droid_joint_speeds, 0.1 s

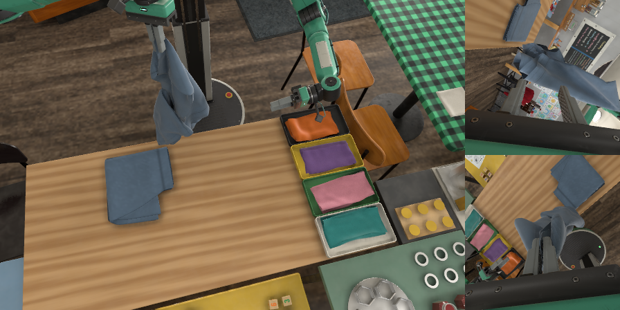R joints 103 42 -75 117 94 -103 -69, 522 -163 661, 27 0 -96, -57 -81 -16, 4. L joints 20 32 -19 83 111 -81 -156, 569 188 323, -3 -97 -24, 30 -24 92, 50. Torso joints 919. Base. Camera 1132 -151 1293, -39 13 -91, 26 97 3

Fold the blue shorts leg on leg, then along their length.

[0.00, -0.02, 0.01, 0.01, -0.01, 0.00, -0.15, 0.99, 0.03, 0.03, -0.06, -0.02, 0.08, -0.02, 0.68, 0.54, 0.000, 0.000, 0.000, 0.00]
